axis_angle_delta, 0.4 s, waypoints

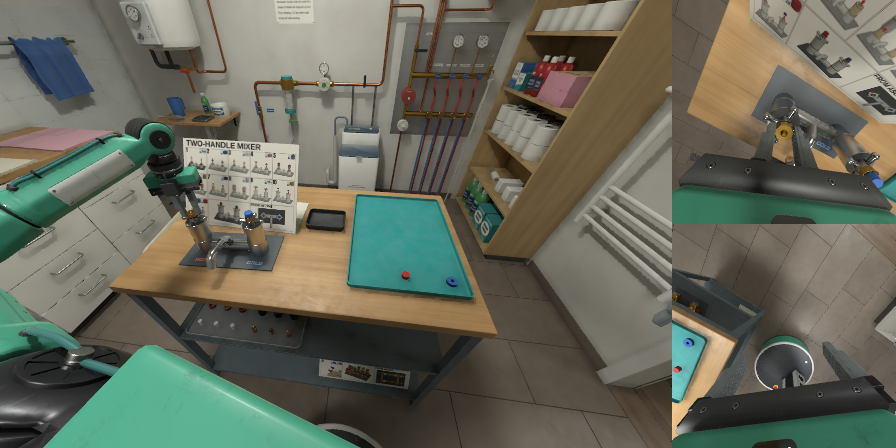R 420 -421 1042, 0 0 -100, -57 -82 0, 110. L 468 595 979, 0 -1 -100, 59 -81 0, 25. Base. Camera 133 30 1363, 71 26 -65, 35 -94 0

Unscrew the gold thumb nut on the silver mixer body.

right position: 0.0 0.0 0.0
left position: 0.0 0.1 0.3; rotation: 0.01 -0.01 1.00 43.7; gripper: 1.9
base: 0.0 0.0 0.0
